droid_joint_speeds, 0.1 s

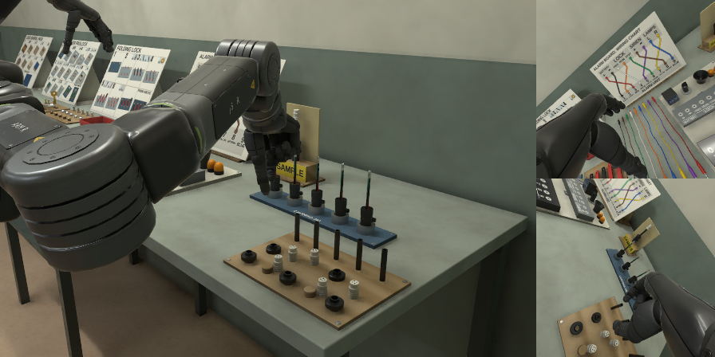R joints 106 98 -81 124 100 -63 -12, 397 -374 939, 10 -5 -99, 80 60 5, 21, tips 15 21 125, 15 72 125, 7 43 74, -10 40 66, -21 39 59. L joints 114 72 -58 109 87 -103 35, 438 361 1105, 0 0 -100, -100 0 0, 96, tips 15 12 123, 21 -106 124, 4 -106 125, -13 -107 122, -28 -104 102. Torso joints 184. Base. Camera -113 -926 1197, 64 70 -32, 74 -68 0

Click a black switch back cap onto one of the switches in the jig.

[-0.01, 0.09, 0.06, -0.10, 0.39, -0.26, 0.10, 0.78, 0.000, 0.000, 0.000, 0.000, 0.000, 0.000, 0.000, 0.000, 0.000, 0.000, 0.000, 0.000, 0.000, 0.000, 0.000, 0.00, 0.00, 0.00, 0.00, 0.00, 0.00, 0.00, 0.00, 0.000, 0.000, 0.000, 0.000, 0.000, 0.000, 0.000, 0.000, 0.000, 0.000, 0.000, 0.000, 0.000, 0.000, 0.000, 0.000, 0.000, 0.000, 0.00]
